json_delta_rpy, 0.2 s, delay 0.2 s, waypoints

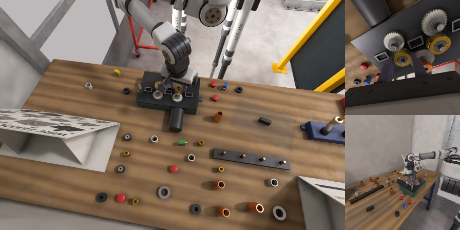R 522 -89 75, -16 4 -99, -21 -98 -1, 38. Base. Camera 911 -53 609, -44 -7 -90, -16 99 0

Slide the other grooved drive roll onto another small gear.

{"arm": {"grip": 0.27}, "base": {"forward": 0.1, "left": 0.1, "turn_left": 0.0}}
